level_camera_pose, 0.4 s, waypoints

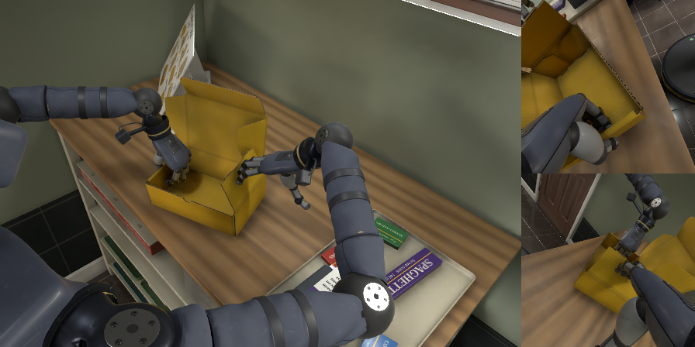R 43 653 670, -6 100 2, -89 -6 44, 96, tips 15 -36 106, 21 127 109, 4 128 109, -13 130 105, -31 125 83. L -229 737 811, -27 95 16, -84 -31 44, 5, tips 15 -33 123, 19 -52 123, 4 -53 123, -12 -52 121, -27 -54 109. Base. Camera 1653, 2 66 75, 100 -3 0
R511663417494600502411494544096t500500500i500500500m500500500r500500500l500500500 L443684453473595516416469544005t500500500i500500500m500500500r500500500l500500500 B500500500

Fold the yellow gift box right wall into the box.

R508665419495600502411494545096t500500501i500506496m500506498r500503498 L443686453471594516416467544000t505465483i501511496m501507497r500501500
